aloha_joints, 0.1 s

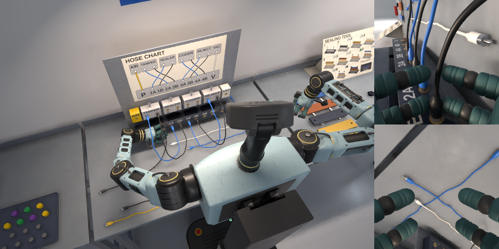R joints 80 110 -78 119 100 -84 -131, 332 -458 222, 10 12 -99, -77 64 0, 40, tips 19 -28 112, 19 28 113, -19 28 112, -19 -28 113. L joints 49 39 -66 52 141 -71 -108, 534 159 68, 3 -93 -37, 1 37 -93, 9, tips 19 12 109, 19 -13 109, -19 -14 109, -19 14 109. Torso joints 789. Base. Camera -203 256 1115, 58 -17 -80, -32 -95 -4
[0.849, 0.686, -1.156, 0.910, 2.462, -1.241, -1.889, 0.08, 0.019, 0.012, 0.109, 0.019, -0.013, 0.109, -0.019, -0.014, 0.109, -0.019, 0.014, 0.109, 1.404, 1.921, -1.367, 2.072, 1.746, -1.469, -2.291, 0.36, 0.019, -0.028, 0.112, 0.019, 0.028, 0.113, -0.019, 0.028, 0.112, -0.019, -0.028, 0.113, 0.789, 0.000, 0.000, 0.000]

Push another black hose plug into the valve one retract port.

[0.850, 0.686, -1.157, 0.909, 2.462, -1.243, -1.889, 0.00, 0.019, 0.007, 0.109, 0.019, -0.008, 0.109, -0.019, -0.015, 0.109, -0.019, 0.015, 0.109, 1.404, 1.921, -1.367, 2.072, 1.746, -1.469, -2.291, 0.36, 0.019, -0.028, 0.112, 0.019, 0.028, 0.113, -0.019, 0.028, 0.112, -0.019, -0.028, 0.112, 0.789, 0.000, 0.000, 0.000]
